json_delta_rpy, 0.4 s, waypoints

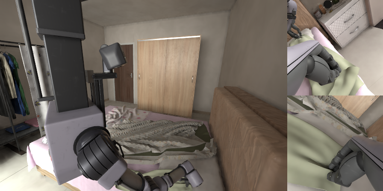R 622 -183 553, 8 7 -99, 73 67 11, 8, tips 15 27 125, 21 49 125, 5 51 127, -11 47 122, -28 49 110. L 248 159 545, -4 -6 -100, -38 92 -4, 0, tips 14 -46 122, 21 -51 125, 5 -49 124, -11 -51 122, -29 -52 109. Base. Camera -29 -559 1380, 56 79 -25, 82 -57 1

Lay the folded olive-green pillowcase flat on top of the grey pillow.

{"right": {"position": {"x": -3.4, "y": -0.6, "z": -1.9}, "rotation": {"roll": 0.0, "pitch": 0.3, "yaw": 0.0}, "grip": 0.00, "thumb": {"thumb_x": 4.0, "thumb_y": 39.5, "thumb_z": -16.4}, "index": {"index_x": -1.2, "index_y": -17.9, "index_z": -8.7}, "middle": {"middle_x": 0.0, "middle_y": -12.0, "middle_z": -7.0}, "ring": {"ring_x": -0.5, "ring_y": 0.6, "ring_z": 0.0}, "little": {"little_x": -0.5, "little_y": 0.6, "little_z": -0.8}}, "left": {"position": {"x": -1.0, "y": -0.1, "z": -0.2}, "thumb": {"thumb_x": 4.9, "thumb_y": -24.0, "thumb_z": -12.6}, "index": {"index_x": -1.1, "index_y": 17.6, "index_z": -8.2}, "middle": {"middle_x": 0.0, "middle_y": 7.6, "middle_z": -3.8}, "ring": {"ring_x": 0.4, "ring_y": -0.1, "ring_z": 0.0}, "little": {"little_x": -0.2, "little_y": 0.0, "little_z": 0.0}}, "base": {"forward": -0.1, "left": 0.1, "turn_left": 0.0}}
